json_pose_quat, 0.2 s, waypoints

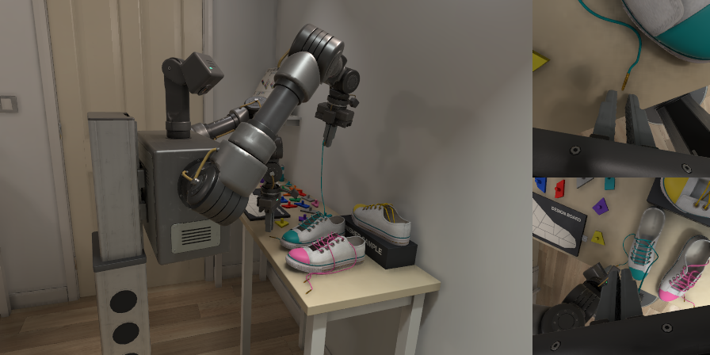R 538 -4 350, 0 26 -97, 42 -87 -23, 2. L 384 89 36, 0 0 -100, -71 -70 0, 12. Base. Camera -154 -898 507, 45 86 -25, 89 -46 4
{"right": {"position": [0.538, -0.004, 0.350], "rotation": [0.126, -0.968, -0.216, -0.026], "gripper": 0.002}, "left": {"position": [0.384, 0.089, 0.036], "rotation": [0.002, 0.922, -0.387, 0.001], "gripper": 0.012}, "base": [0.000, 0.000, 0.000]}

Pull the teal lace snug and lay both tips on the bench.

{"right": {"position": [0.534, 0.042, 0.334], "rotation": [0.168, -0.887, -0.423, -0.079], "gripper": 0.000}, "left": {"position": [0.390, 0.111, 0.087], "rotation": [0.021, 0.894, -0.447, 0.022]}}
